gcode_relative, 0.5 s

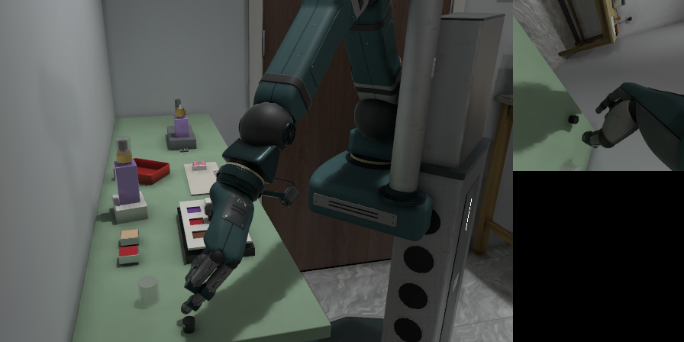R 60 635 864, 45 35 -82, -62 78 -1, 28, tips 15 17 125, 15 76 125, 6 44 74. Camera -290 989 1218, 54 -76 -36, -82 -57 0

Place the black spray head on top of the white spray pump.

G91 G1 X-2.4 Y1.8 Z-4.7 A0.0 B-0.2 C0.3 S26.6
M100 (thumb) -0.1 2.4 0.0
M100 (index) 0.0 -2.4 0.0
